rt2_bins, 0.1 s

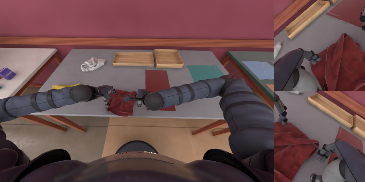R 398 -10 87, -1 19 -98, 100 4 0, 34, tips 15 22 125, 23 72 126, 6 71 125, -9 40 66, -22 39 59. L 426 167 81, -3 -11 -99, -97 24 1, 88, tips 15 5 125, 24 -98 126, 6 -98 126, -10 -41 66, -22 -39 59. Base. Head 0 54. Camera 123 0 585, 58 0 -81, 0 -100 0

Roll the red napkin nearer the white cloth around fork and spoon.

0 133 117 132 127 128 130 165 128 128 128 128 128 128 128 128 128 128 128 128 128 128 128 135 122 129 132 127 131 18 128 128 128 128 128 128 128 128 128 128 128 128 128 128 128 128 128 128 128 128
